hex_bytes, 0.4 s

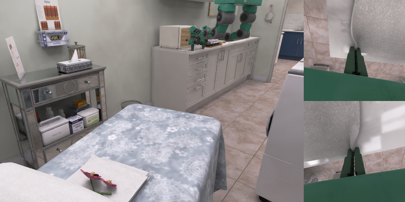R 659 396 2791, -4 100 -3, 70 5 72, 5. L 491 396 2617, 3 100 5, 70 -6 72, 3. Base. Camera 528, 0 37 93, 100 -1 0

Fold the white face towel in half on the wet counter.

7047E25FE77B8567DDFFF7017FB5F686B8567F7F48800800800
